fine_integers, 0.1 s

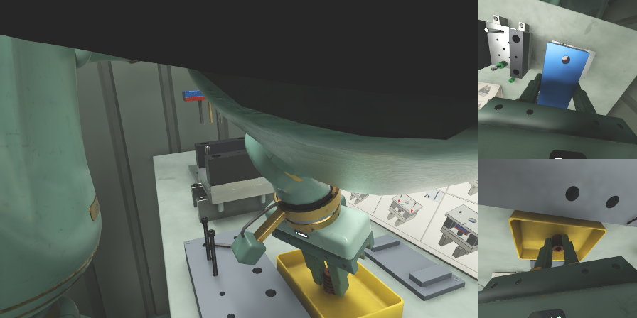R 455 -205 25, 31 14 -94, -41 91 0, 20. L 416 297 245, 0 0 -100, -1 100 0, 56. Base. Camera 265 -479 287, 26 92 -27, 95 -29 -7
45502,-20455,2548,-5943,27353,1008,2000,41560,29727,24538,-197,31411,25,5591,0,0,0

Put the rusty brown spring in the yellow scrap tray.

45484,-20467,2572,-5942,27347,1011,3400,41538,29722,24716,-193,31389,26,4572,9,16,0
